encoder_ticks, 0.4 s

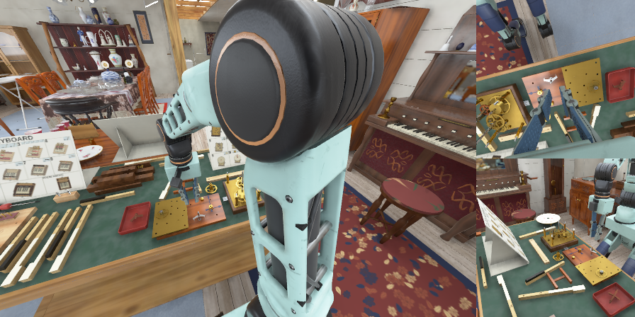R joints -16 7 1 113 -1 56 20, 427 118 150, 6 1 -100, 4 100 1, 22. Torso joints 230. Base. Camera 1 103 603, 76 -30 -58, -37 -93 0
1869,2129,2064,3339,2037,2684,2277,22,230,0,0,2048

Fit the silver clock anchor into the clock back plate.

1886,2183,2055,3364,2045,2642,2255,22,230,0,0,2048
